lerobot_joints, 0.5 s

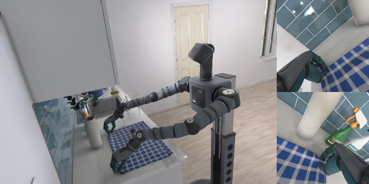R joints 64 34 -53 48 -139 48 -154, 668 -322 21, 15 -4 -99, 97 -20 15, 6, tips 16 36 123, 21 56 125, 4 58 126, -14 62 123, -30 63 111. L joints 76 10 -87 43 42 -40 50, 694 65 21, 24 0 -97, -97 7 -24, 3, tips 16 -38 122, 22 -56 125, 4 -57 125, -13 -59 122, -29 -62 110. Torso joints 769. Camera 752 790 673, -29 -90 -32, -93 34 -13
{"right_j1.pos": 63.7, "right_j2.pos": 33.8, "right_j3.pos": -52.6, "right_j4.pos": 48.3, "right_j5.pos": -139.0, "right_j6.pos": 48.0, "right_j7.pos": -154.4, "right_grip.pos": 7, "right_thumb_x.pos": 15.8, "right_thumb_y.pos": 35.5, "right_thumb_z.pos": 122.9, "right_index_x.pos": 20.7, "right_index_y.pos": 56.2, "right_index_z.pos": 125.2, "right_middle_x.pos": 3.8, "right_middle_y.pos": 57.9, "right_middle_z.pos": 125.6, "right_ring_x.pos": -13.6, "right_ring_y.pos": 61.5, "right_ring_z.pos": 123.0, "right_little_x.pos": -29.6, "right_little_y.pos": 62.8, "right_little_z.pos": 110.5, "left_j1.pos": 75.7, "left_j2.pos": 9.9, "left_j3.pos": -86.6, "left_j4.pos": 43.0, "left_j5.pos": 41.9, "left_j6.pos": -39.6, "left_j7.pos": 49.8, "left_grip.pos": 3, "left_thumb_x.pos": 15.7, "left_thumb_y.pos": -38.0, "left_thumb_z.pos": 122.1, "left_index_x.pos": 21.8, "left_index_y.pos": -55.7, "left_index_z.pos": 125.1, "left_middle_x.pos": 4.2, "left_middle_y.pos": -56.7, "left_middle_z.pos": 124.9, "left_ring_x.pos": -13.2, "left_ring_y.pos": -58.6, "left_ring_z.pos": 122.1, "left_little_x.pos": -29.2, "left_little_y.pos": -61.9, "left_little_z.pos": 110.3, "t1.pos": 769.4}

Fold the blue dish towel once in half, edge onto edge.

{"right_j1.pos": 63.8, "right_j2.pos": 33.8, "right_j3.pos": -52.6, "right_j4.pos": 48.4, "right_j5.pos": -139.0, "right_j6.pos": 48.1, "right_j7.pos": -154.3, "right_grip.pos": 36, "right_thumb_x.pos": 14.8, "right_thumb_y.pos": 22.4, "right_thumb_z.pos": 124.4, "right_index_x.pos": 20.7, "right_index_y.pos": 72.2, "right_index_z.pos": 125.7, "right_middle_x.pos": 3.9, "right_middle_y.pos": 71.4, "right_middle_z.pos": 125.2, "right_ring_x.pos": -12.4, "right_ring_y.pos": 72.4, "right_ring_z.pos": 121.9, "right_little_x.pos": -28.0, "right_little_y.pos": 73.1, "right_little_z.pos": 109.4, "left_j1.pos": 75.7, "left_j2.pos": 9.9, "left_j3.pos": -86.6, "left_j4.pos": 43.0, "left_j5.pos": 41.9, "left_j6.pos": -39.6, "left_j7.pos": 49.8, "left_grip.pos": 36, "left_thumb_x.pos": 14.7, "left_thumb_y.pos": -21.2, "left_thumb_z.pos": 124.3, "left_index_x.pos": 20.8, "left_index_y.pos": -71.6, "left_index_z.pos": 125.4, "left_middle_x.pos": 4.2, "left_middle_y.pos": -72.3, "left_middle_z.pos": 125.6, "left_ring_x.pos": -12.5, "left_ring_y.pos": -71.7, "left_ring_z.pos": 121.3, "left_little_x.pos": -27.8, "left_little_y.pos": -73.4, "left_little_z.pos": 109.0, "t1.pos": 769.4}
